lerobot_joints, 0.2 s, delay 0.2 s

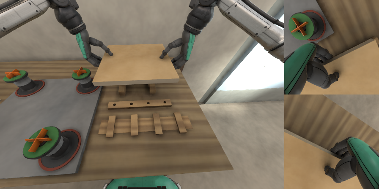R joints 103 38 -65 85 92 -98 142, 614 -100 147, 10 78 -62, -3 -62 -78, 20, tips 16 30 123, 22 67 126, 4 64 127, -12 67 122, -27 78 109. L joints 110 44 -77 80 99 -92 138, 641 157 144, 18 -78 -60, 9 -59 80, 20, tips 16 -28 123, 21 -64 126, 5 -62 126, -12 -64 122, -28 -75 109. Torso joints 121. Base. Head 0 32. Camera 222 0 368, 65 0 -76, 0 -100 0
{"right_j1.pos": 102.7, "right_j2.pos": 38.3, "right_j3.pos": -65.4, "right_j4.pos": 85.1, "right_j5.pos": 91.8, "right_j6.pos": -98.3, "right_j7.pos": 141.9, "right_grip.pos": 21, "right_thumb_x.pos": 16.2, "right_thumb_y.pos": 30.0, "right_thumb_z.pos": 122.6, "right_index_x.pos": 22.0, "right_index_y.pos": 67.1, "right_index_z.pos": 125.7, "right_middle_x.pos": 4.5, "right_middle_y.pos": 63.7, "right_middle_z.pos": 126.5, "right_ring_x.pos": -12.3, "right_ring_y.pos": 66.7, "right_ring_z.pos": 121.8, "right_little_x.pos": -27.2, "right_little_y.pos": 78.0, "right_little_z.pos": 109.1, "left_j1.pos": 110.4, "left_j2.pos": 44.5, "left_j3.pos": -77.3, "left_j4.pos": 80.1, "left_j5.pos": 99.0, "left_j6.pos": -91.7, "left_j7.pos": 138.3, "left_grip.pos": 21, "left_thumb_x.pos": 16.1, "left_thumb_y.pos": -27.9, "left_thumb_z.pos": 123.2, "left_index_x.pos": 21.1, "left_index_y.pos": -64.4, "left_index_z.pos": 125.5, "left_middle_x.pos": 4.7, "left_middle_y.pos": -61.8, "left_middle_z.pos": 126.5, "left_ring_x.pos": -12.3, "left_ring_y.pos": -64.3, "left_ring_z.pos": 122.1, "left_little_x.pos": -27.6, "left_little_y.pos": -75.1, "left_little_z.pos": 109.3, "t1.pos": 121.1, "forward.pos": 0.0, "left.pos": 0.0, "turn_left.pos": 0.0, "pan.pos": 0.0, "tilt.pos": 32.0}

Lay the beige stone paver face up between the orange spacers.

{"right_j1.pos": 103.3, "right_j2.pos": 39.1, "right_j3.pos": -65.2, "right_j4.pos": 87.1, "right_j5.pos": 92.2, "right_j6.pos": -99.8, "right_j7.pos": 143.1, "right_grip.pos": 6, "right_thumb_x.pos": 18.4, "right_thumb_y.pos": 53.4, "right_thumb_z.pos": 113.6, "right_index_x.pos": 20.1, "right_index_y.pos": 47.7, "right_index_z.pos": 119.6, "right_middle_x.pos": 4.5, "right_middle_y.pos": 51.9, "right_middle_z.pos": 121.5, "right_ring_x.pos": -12.1, "right_ring_y.pos": 60.4, "right_ring_z.pos": 120.3, "right_little_x.pos": -27.9, "right_little_y.pos": 76.8, "right_little_z.pos": 109.3, "left_j1.pos": 111.8, "left_j2.pos": 45.2, "left_j3.pos": -78.1, "left_j4.pos": 81.8, "left_j5.pos": 99.6, "left_j6.pos": -92.8, "left_j7.pos": 139.5, "left_grip.pos": 5, "left_thumb_x.pos": 18.2, "left_thumb_y.pos": -52.9, "left_thumb_z.pos": 114.2, "left_index_x.pos": 19.6, "left_index_y.pos": -43.0, "left_index_z.pos": 119.1, "left_middle_x.pos": 4.9, "left_middle_y.pos": -50.4, "left_middle_z.pos": 121.3, "left_ring_x.pos": -12.1, "left_ring_y.pos": -58.7, "left_ring_z.pos": 120.0, "left_little_x.pos": -27.6, "left_little_y.pos": -73.6, "left_little_z.pos": 109.3, "t1.pos": 122.8, "forward.pos": 0.0, "left.pos": -0.2, "turn_left.pos": 0.0, "pan.pos": 0.0, "tilt.pos": 32.0}
